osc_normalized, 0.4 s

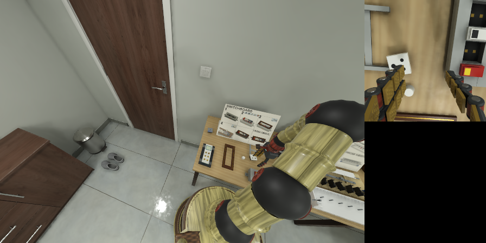R 333 -414 881, -1 0 -100, -95 32 1, 67. Base. Camera 52 177 1742, 63 -7 -77, -12 -99 0

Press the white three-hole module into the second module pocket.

[0.271, -0.120, -0.058, -0.007, 0.003, 0.173, -0.01, 0.000, 0.000, 0.000]
